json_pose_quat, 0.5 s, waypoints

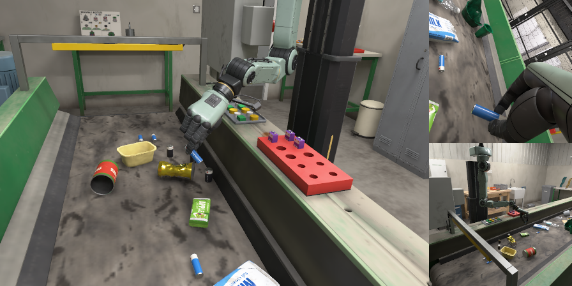R 485 286 217, 42 -12 -90, 62 76 20, 3, tips 20 40 149, 22 70 150, 8 54 75, -14 52 67. Base. Camera 681 1051 590, -30 -86 -41, -95 30 5
{"arm": {"position": [0.485, 0.286, 0.217], "rotation": [0.225, 0.348, 0.910, 0.022], "gripper": 0.003, "thumb": [0.020, 0.040, 0.149], "index": [0.022, 0.070, 0.150], "middle": [0.008, 0.054, 0.075], "ring": [-0.014, 0.052, 0.067]}, "base": [0.000, 0.000, 0.000]}

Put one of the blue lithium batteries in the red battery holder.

{"arm": {"position": [0.428, 0.357, 0.253], "rotation": [0.316, 0.222, 0.922, 0.033], "gripper": 0.000, "thumb": [0.023, 0.058, 0.143], "index": [0.024, 0.052, 0.143], "ring": [-0.014, 0.051, 0.067]}}
